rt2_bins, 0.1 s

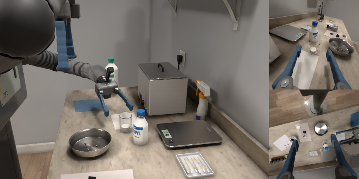R 319 -118 346, 0 0 -100, 0 100 0, 124. L 470 119 72, 35 -86 -37, -93 -37 0, 97. Camera 433 -803 511, 10 93 -36, 99 -11 0

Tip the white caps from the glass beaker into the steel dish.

0 128 128 128 128 128 128 0 130 122 123 128 128 128 62
